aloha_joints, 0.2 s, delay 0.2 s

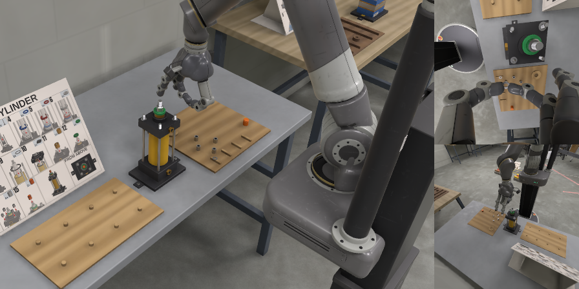R joints -27 24 -37 114 4 56 -26, 537 -39 238, 1 0 -100, 99 -16 1, 6, tips 0 -17 157, 30 100 174, 0 12 159, -30 100 174. Torso joints 830. Base. Camera -253 967 1101, 44 -65 -62, -78 -62 10
[-0.470, 0.410, -0.647, 1.998, 0.072, 0.970, -0.460, 0.04, 0.000, -0.017, 0.157, 0.030, 0.100, 0.174, 0.000, 0.012, 0.159, -0.030, 0.100, 0.174, 0.830, 0.000, 0.000, 0.000]

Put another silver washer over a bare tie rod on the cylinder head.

[-0.513, 0.325, -0.534, 1.884, -0.121, 1.160, -0.761, 0.00, 0.000, -0.015, 0.156, 0.030, 0.100, 0.174, 0.000, 0.009, 0.157, -0.030, 0.100, 0.173, 0.830, 0.000, 0.000, 0.000]
